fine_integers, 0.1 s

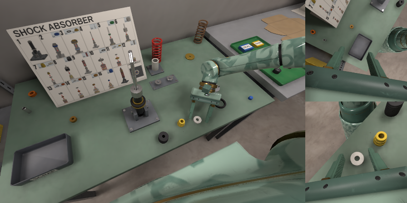R 318 -310 26, -55 44 -71, 63 78 0, 59. L 454 327 364, 11 -33 -94, -96 -29 -1, 56. Camera 162 -27 545, 50 -21 -84, -39 -92 0
31845,-30970,2626,-7930,-22493,-3245,5945,45427,32696,36419,23313,-17276,4276,5631

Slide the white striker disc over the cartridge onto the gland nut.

31877,-30977,1787,-7953,-22510,-3245,1945,45419,32686,36430,23309,-17281,4275,5631
